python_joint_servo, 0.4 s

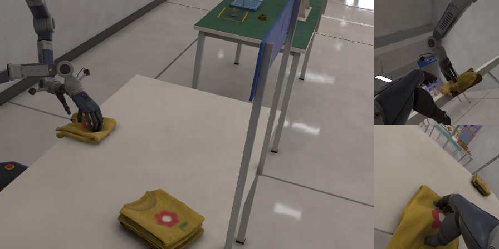R joints -4 26 -36 71 -10 -67 46, 543 -23 22, -3 -1 -100, 100 -8 -3, 78, tips 15 1 125, 21 94 125, 4 94 125, -12 88 122, -28 90 109. L joints -78 -27 21 66 40 63 -17, 386 83 15, 81 -38 -44, -40 18 -90, 95, tips 15 8 124, 21 -102 125, 4 -102 125, -13 -103 122, -28 -102 104. Torso joints 655. Base. Camera 1479 -1483 1051, -29 82 -50, 91 39 11
right.servo_j([-0.064, 0.461, -0.630, 1.240, -0.175, -1.175, 0.810])
right.gripper.move(0.078)
right.move_thumb(0.015, 0.001, 0.125)
right.move_index(0.021, 0.094, 0.125)
right.move_middle(0.004, 0.094, 0.125)
right.move_ring(-0.012, 0.088, 0.122)
right.move_little(-0.028, 0.090, 0.109)
left.servo_j([-1.361, -0.479, 0.360, 1.160, 0.707, 1.097, -0.298])
left.gripper.move(0.095)
left.move_thumb(0.015, 0.008, 0.124)
left.move_index(0.021, -0.102, 0.125)
left.move_middle(0.004, -0.102, 0.125)
left.move_ring(-0.013, -0.103, 0.122)
left.move_little(-0.028, -0.102, 0.104)
torso.move(0.655)
base.move(0.000, 0.000, 0.000)

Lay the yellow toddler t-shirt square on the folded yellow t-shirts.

right.servo_j([-0.063, 0.461, -0.630, 1.238, -0.175, -1.174, 0.810])
left.servo_j([-1.406, -0.393, 0.414, 1.032, 0.649, 1.172, -0.254])
left.move_index(0.021, -0.102, 0.126)
left.move_ring(-0.012, -0.102, 0.122)
